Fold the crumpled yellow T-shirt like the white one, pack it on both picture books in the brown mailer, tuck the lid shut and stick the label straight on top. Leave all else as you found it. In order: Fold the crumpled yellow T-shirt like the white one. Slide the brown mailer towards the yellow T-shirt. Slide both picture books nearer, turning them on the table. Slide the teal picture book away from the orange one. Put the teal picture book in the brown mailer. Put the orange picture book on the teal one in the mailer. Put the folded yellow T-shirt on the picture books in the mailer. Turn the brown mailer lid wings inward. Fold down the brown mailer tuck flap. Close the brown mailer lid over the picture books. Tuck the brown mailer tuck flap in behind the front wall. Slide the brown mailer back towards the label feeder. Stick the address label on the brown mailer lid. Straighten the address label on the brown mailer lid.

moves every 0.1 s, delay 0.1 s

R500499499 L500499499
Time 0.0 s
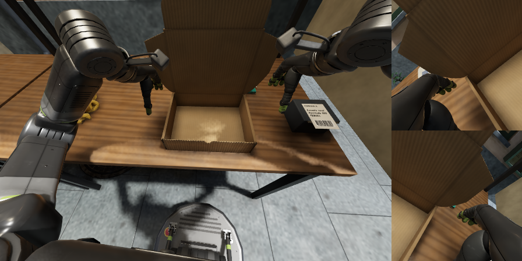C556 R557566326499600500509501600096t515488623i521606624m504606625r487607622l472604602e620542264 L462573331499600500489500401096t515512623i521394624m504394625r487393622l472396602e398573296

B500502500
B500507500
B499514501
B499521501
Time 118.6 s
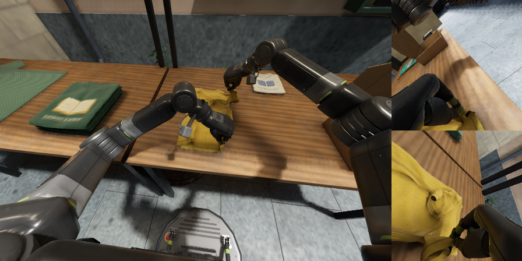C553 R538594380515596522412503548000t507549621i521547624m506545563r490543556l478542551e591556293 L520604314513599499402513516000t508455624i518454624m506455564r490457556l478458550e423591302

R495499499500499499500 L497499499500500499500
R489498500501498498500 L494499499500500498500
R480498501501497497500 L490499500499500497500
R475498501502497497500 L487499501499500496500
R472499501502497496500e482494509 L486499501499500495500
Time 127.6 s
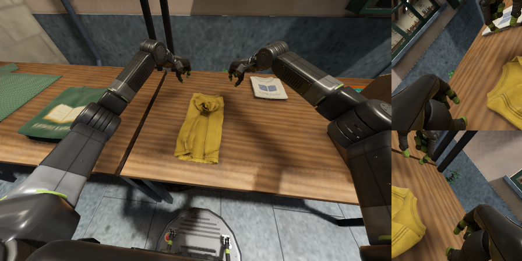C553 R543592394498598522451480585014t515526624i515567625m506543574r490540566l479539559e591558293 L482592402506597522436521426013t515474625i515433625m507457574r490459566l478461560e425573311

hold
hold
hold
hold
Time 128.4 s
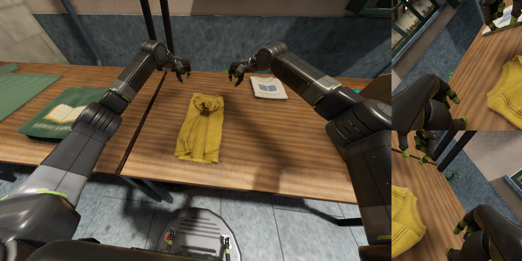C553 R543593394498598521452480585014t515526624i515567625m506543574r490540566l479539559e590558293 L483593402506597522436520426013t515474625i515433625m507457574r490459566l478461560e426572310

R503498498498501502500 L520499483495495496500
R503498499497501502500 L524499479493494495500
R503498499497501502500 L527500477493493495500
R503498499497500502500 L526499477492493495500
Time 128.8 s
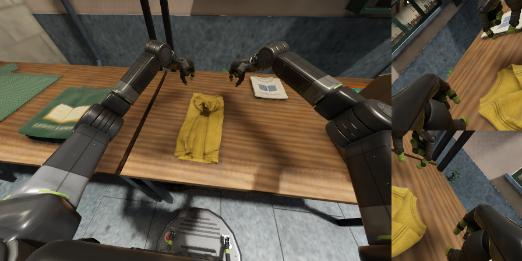C553 R543593394496598519453481586014t515526624i515567625m506543574r490540566l479539559e590558293 L489593397509598517441519422015t515474625i515432625m507457574r490459566l478461560e427574310

R503497499497500503500 L524500477492493495500
R502497499497501503500 L523499477492493494500
R502498499497501502500 L523500477492493494500
R501498499497501502500 L522501477492493495500
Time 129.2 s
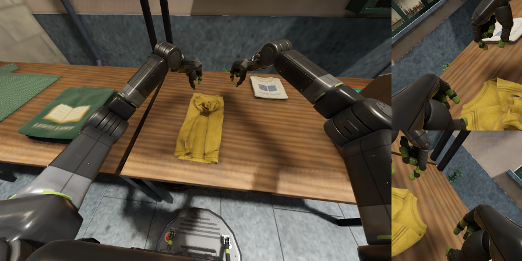C553 R544592394493599515454483587014t515526624i515567625m506543574r490540566l479539559e589558294 L499593389515599508450514415015t515474625i515432625m507457574r490459566l478461560e429577309

R502498499498500502500 L520502477492493495500
R501498499498501503500 L519503478493493495500
R501498498498501502500 L517504478493493495500
R500499499498501502500 L516506478493493497500
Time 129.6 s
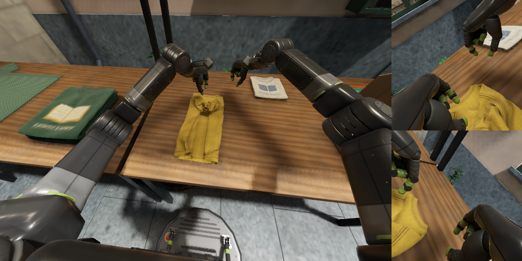C553 R545592394490599512455485588014t515526624i515567625m506543574r490540566l479539559e588558294 L507594380522598500459509409015t515474625i515432625m507457574r490459566l478461560e432580309

L516511477494493498500
R500499499499500500500 L515517476496493500500
L510523481497494501500
L504525486497495501500e500511495
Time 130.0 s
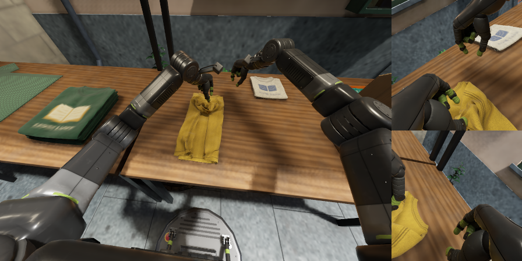C553 R545592394489599510456486589014t515526624i515567625m506543574r490540566l479539559e587558295 L513599372525597494468503405015t515474625i515432625m507457574r490459566l478461560e434584307

L493525494
L483524499
L478519501
L479514501
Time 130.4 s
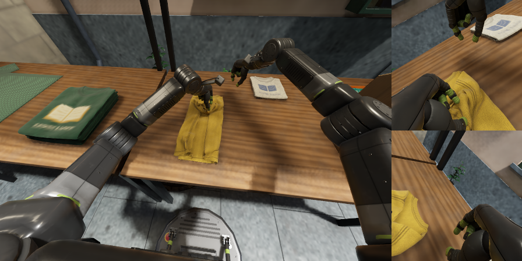C553 R545592394489599509456487589014t515526624i515567625m506543574r490540566l479539559e587558295 L512609369524597493472500404015t515474625i515432625m507457574r490459566l478461560e432589305

L483508500
L487505500
L493501500
hold
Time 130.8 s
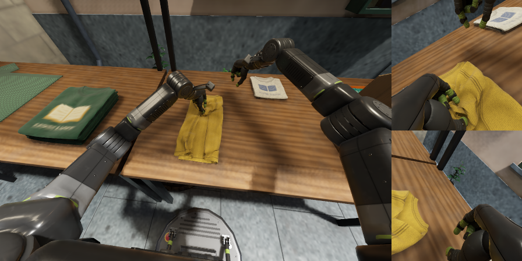C553 R545592394489599509456487589014t515526624i515567625m506543574r490540566l479539559e587558295 L505613369524597493472500404015t515474625i515432625m507457574r490459566l478461560e427591303

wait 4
L499499499
R498498499
hold
hold
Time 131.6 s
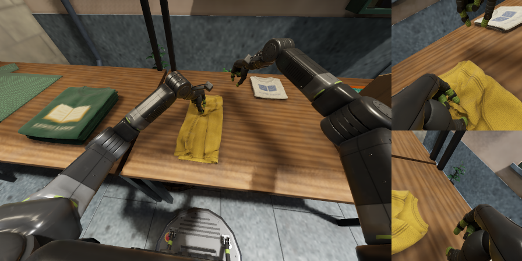C553 R545592394489599509456487589014t515526624i515567625m506543574r490540566l479539559e587558295 L504613369524597493472500404015t515474625i515432625m507457574r490459566l478461560e426591302

hold
R499501498498502502500t500497500i500503500 L498491499t500503500i499497500
R498502499497505503500t500492500i500508500 L497483499t500507500i499493500
R496505499494508505500 L494474501i500493500
